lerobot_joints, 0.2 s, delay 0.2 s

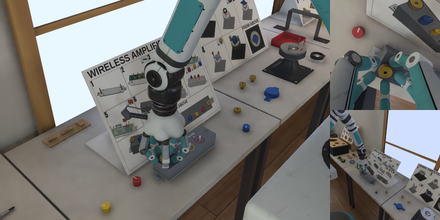R joints -6 33 123 -1 24 123, 483 47 867, 0 0 -100, -43 -90 0, 35, tips 0 -26 146, 24 -8 146, 15 21 147, -15 21 146, -24 -8 147. Torso joints 728. Base. Camera 14 549 1505, 55 -60 -58, -73 -68 0
{"j1.pos": -6.3, "j2.pos": 32.5, "j3.pos": 123.4, "j4.pos": -0.6, "j5.pos": 23.9, "j6.pos": 122.6, "grip.pos": 22, "thumb_x.pos": 0.0, "thumb_y.pos": -25.8, "thumb_z.pos": 146.1, "index_x.pos": 24.1, "index_y.pos": -8.1, "index_z.pos": 146.4, "middle_x.pos": 14.9, "middle_y.pos": 20.9, "middle_z.pos": 146.8, "ring_x.pos": -15.1, "ring_y.pos": 20.6, "ring_z.pos": 146.4, "little_x.pos": -24.5, "little_y.pos": -7.8, "little_z.pos": 147.0, "t1.pos": 728.3, "forward.pos": 0.0, "left.pos": 0.0, "turn_left.pos": 0.0}

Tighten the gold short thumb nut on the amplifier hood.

{"j1.pos": -6.3, "j2.pos": 32.4, "j3.pos": 123.6, "j4.pos": -0.6, "j5.pos": 23.7, "j6.pos": 74.5, "grip.pos": 23, "thumb_x.pos": 0.0, "thumb_y.pos": -25.9, "thumb_z.pos": 146.1, "index_x.pos": 24.8, "index_y.pos": -7.9, "index_z.pos": 146.4, "middle_x.pos": 15.1, "middle_y.pos": 20.9, "middle_z.pos": 146.1, "ring_x.pos": -15.4, "ring_y.pos": 20.8, "ring_z.pos": 146.2, "little_x.pos": -24.6, "little_y.pos": -7.6, "little_z.pos": 146.7, "t1.pos": 728.3, "forward.pos": 0.2, "left.pos": 0.0, "turn_left.pos": 0.0}
